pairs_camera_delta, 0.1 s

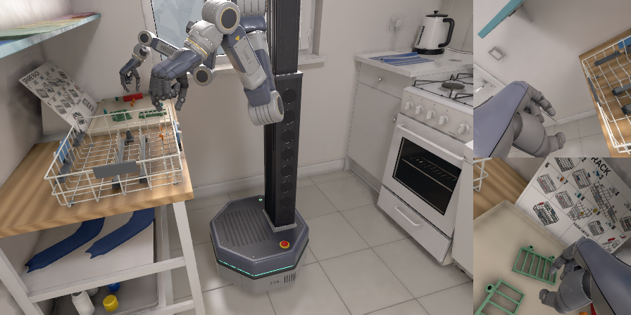R -494 -327 1375, 6 87 50, -96 19 -21, 15, tips 15 26 125, 15 68 125, 6 43 74, -10 40 66, -21 39 59. L -164 -125 699, -11 88 46, 87 -14 48, 17, tips 15 -24 124, 15 -69 125, 6 -43 75, -10 -41 66, -21 -40 59. Base. Camera 1328, -6 -86 -50

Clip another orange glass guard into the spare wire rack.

R: position x=-22 y=-15 z=+39 rotation rx=+0.7 ry=+3.4 rz=+2.1 grip=-1 thumb thumb_x=+0 thumb_y=+1 thumb_z=+0 index index_x=+0 index_y=+0 index_z=+0 middle middle_x=+0 middle_y=+0 middle_z=-1 ring ring_x=+0 ring_y=+0 ring_z=+0 little little_x=+0 little_y=+0 little_z=+0 | L: position x=+0 y=+0 z=+0 grip=-1 thumb thumb_x=+0 thumb_y=+0 thumb_z=+0 middle middle_x=+0 middle_y=-1 middle_z=+1 ring ring_x=+0 ring_y=+0 ring_z=+0 little little_x=+0 little_y=+0 little_z=+0 | base forward=+0 left=+0 turn_left=+0.0
